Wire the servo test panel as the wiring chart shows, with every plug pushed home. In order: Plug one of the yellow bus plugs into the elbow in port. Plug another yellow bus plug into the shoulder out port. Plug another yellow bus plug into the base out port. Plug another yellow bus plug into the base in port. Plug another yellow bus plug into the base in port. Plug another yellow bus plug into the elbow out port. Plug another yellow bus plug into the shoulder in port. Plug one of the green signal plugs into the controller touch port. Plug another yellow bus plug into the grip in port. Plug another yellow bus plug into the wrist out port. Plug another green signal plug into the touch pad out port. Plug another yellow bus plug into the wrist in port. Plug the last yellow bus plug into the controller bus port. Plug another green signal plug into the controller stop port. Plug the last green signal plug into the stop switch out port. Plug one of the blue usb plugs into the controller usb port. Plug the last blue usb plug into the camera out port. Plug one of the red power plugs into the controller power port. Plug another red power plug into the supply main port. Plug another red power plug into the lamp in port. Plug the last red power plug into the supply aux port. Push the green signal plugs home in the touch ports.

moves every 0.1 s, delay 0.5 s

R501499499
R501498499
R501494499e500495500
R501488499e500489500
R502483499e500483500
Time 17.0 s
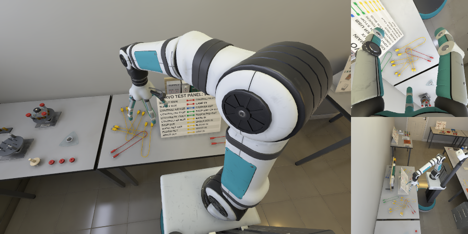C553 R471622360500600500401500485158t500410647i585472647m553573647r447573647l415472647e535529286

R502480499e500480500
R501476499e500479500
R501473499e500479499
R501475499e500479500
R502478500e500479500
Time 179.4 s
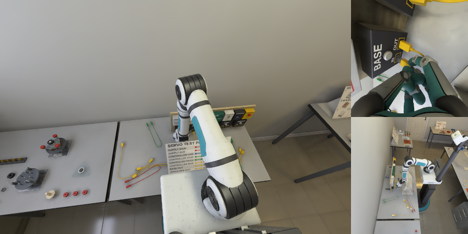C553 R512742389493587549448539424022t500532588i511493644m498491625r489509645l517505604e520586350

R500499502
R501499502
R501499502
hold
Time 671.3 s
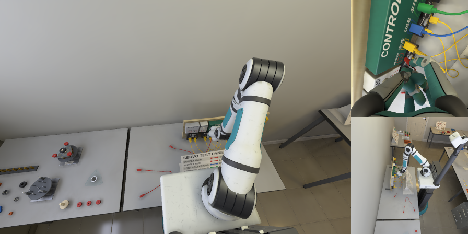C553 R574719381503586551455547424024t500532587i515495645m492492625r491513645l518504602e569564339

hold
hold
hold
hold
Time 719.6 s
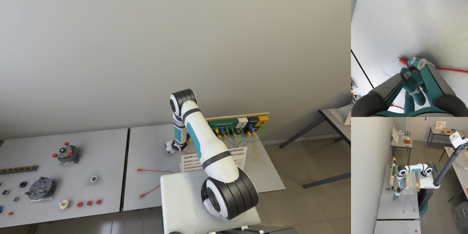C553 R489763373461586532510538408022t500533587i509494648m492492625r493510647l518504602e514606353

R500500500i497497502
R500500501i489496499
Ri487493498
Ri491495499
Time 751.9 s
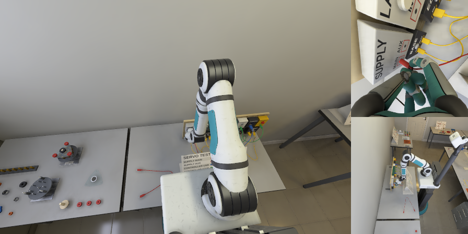C553 R532723379494586551450541424023t500533587i514496645m492492625r492511645l519504602e537567344

hold
hold
R501490497
R500480493500499500500
R492474486499495500500
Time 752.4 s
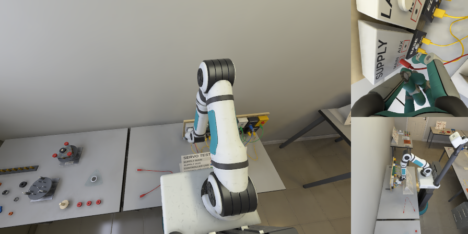C553 R532723379494586551450541424028t500532587i521493646m492492625r487517646l518503602e537567344

R481475479498490500500
R468486475496484500500
R459501473494478499500
R455510473494476498500
R455514475495475498500
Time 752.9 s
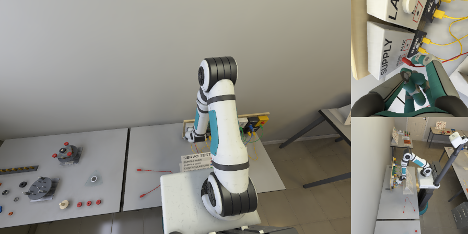C553 R532719378493586551451542423028t500533587i519494647m492492625r488517646l519504602e537563341

R454515477497475499500
R453515477498475500500
R456517473499476500500
R459519470499476501500
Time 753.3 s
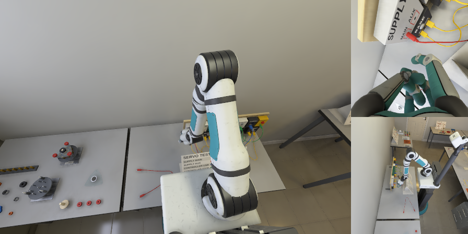C553 R519713368484589543471537412027t500532587i519494647m492492625r488517646l518503602e531556335

R458519469499477502500
R456518471500477503500
R455518472501477504500
R455518473502478505500
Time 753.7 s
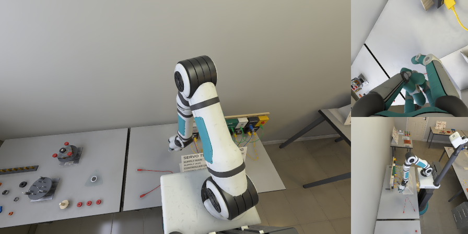C553 R498719357473591530506533406028t500533587i519494647m492492625r488517646l519504602e518560334

R455520473502479506500
R457522474501479506500
R462526479501482505500
R469528484501485503500
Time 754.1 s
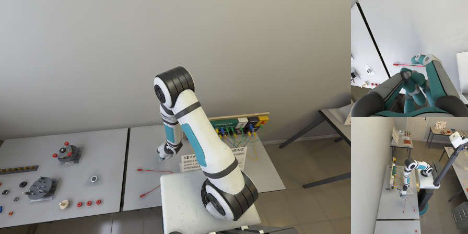C553 R479728344463591519537533413027t500532587i519494647m492492625r488517646l518503602e503569332

R480527491500490502500
R491523496500495501500
R498513499
R500503499
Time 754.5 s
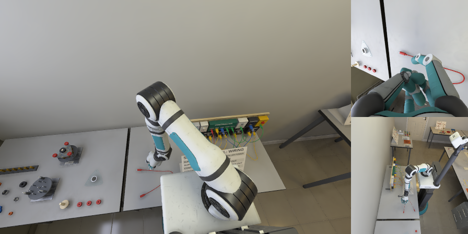C553 R459736332453588507560538430027t500532587i519494647m492492625r488517646l519504602e489579328

hold
hold
hold
R495506500
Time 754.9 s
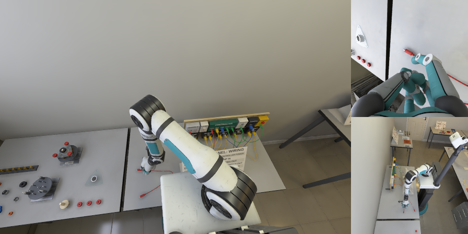C553 R449748328450587500570540441028t500533588i519494647m492492625r488517646l519503602e483592326

R489514500
R486520500
R487523501
R493521500
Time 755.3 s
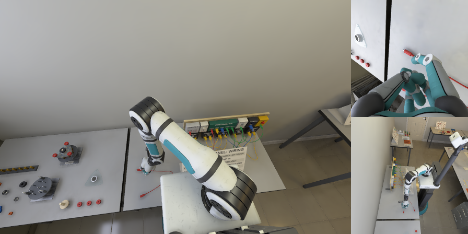C553 R449749328450586500570541441027t500532587i519494647m492492625r488517646l519503602e482593327

R498516500
R500507500
hold
R501499499
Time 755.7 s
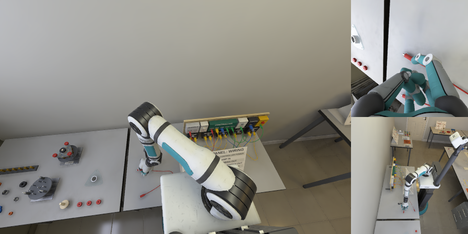C553 R444756328450586500570540441028t500533587i519494647m492492625r488517646l519503602e480599325

hold
hold
R502499500i501500500
R502499500500499500500
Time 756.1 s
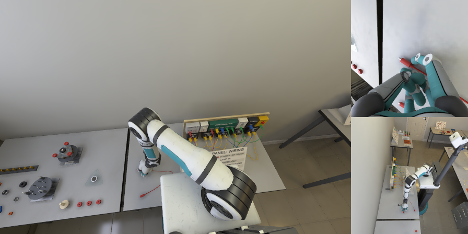C553 R442762328450586500570541441027t500532587i519494647m492492625r488517646l519503602e478606325

hold
R501499500
hold
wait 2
Ri490503499r505493500
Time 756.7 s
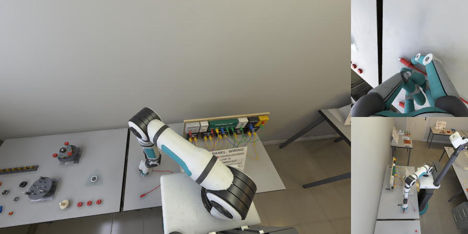C553 R443762328450587500570540441028t500533588i519494646m492492625r488517646l519503602e478606326

hold
Ri490503499
Ri496502500
Ri500500501r501499500
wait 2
